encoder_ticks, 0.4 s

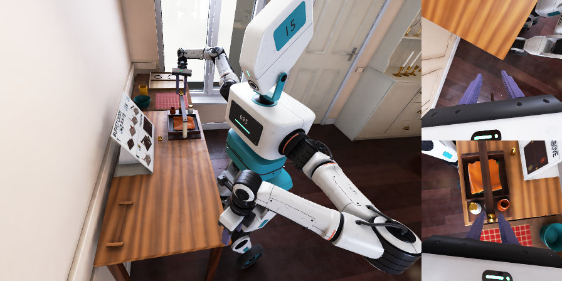R joints 48 115 -84 53 -41 87 -125, 122 -730 163, 17 29 -94, 85 -53 -1, 38. L joints 116 70 -110 130 -80 88 -12, 340 280 178, 0 0 -100, -94 -33 0, 55. Torso joints 331. Base. Camera 601 499 837, -41 -65 -64, -88 47 9
2598,3352,1096,2650,1587,3040,622,38,3367,2839,797,3523,1134,3048,1908,55,331,0,0,2048

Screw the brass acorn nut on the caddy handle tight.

2480,3472,1178,2945,1434,2817,819,0,3367,2839,797,3524,1134,3048,1909,55,331,0,0,2048
